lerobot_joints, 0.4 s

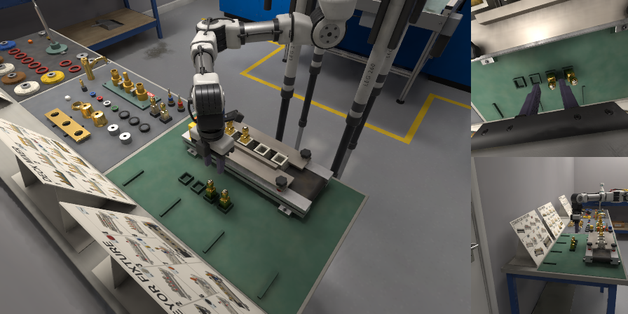R joints 55 86 -88 101 87 -93 -133, 748 -42 130, 0 0 -100, 1 100 0, 36. Torso joints 684. Base. Camera 1120 324 715, -54 -42 -73, -61 79 0
{"j1.pos": 55.3, "j2.pos": 86.1, "j3.pos": -88.0, "j4.pos": 101.2, "j5.pos": 86.8, "j6.pos": -92.9, "j7.pos": -133.5, "grip.pos": 33, "t1.pos": 683.9, "forward.pos": 0.0, "left.pos": 0.0, "turn_left.pos": 0.0}

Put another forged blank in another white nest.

{"j1.pos": 52.2, "j2.pos": 83.1, "j3.pos": -90.3, "j4.pos": 95.2, "j5.pos": 83.0, "j6.pos": -90.2, "j7.pos": -136.2, "grip.pos": 33, "t1.pos": 682.9, "forward.pos": -0.1, "left.pos": -0.1, "turn_left.pos": 0.0}
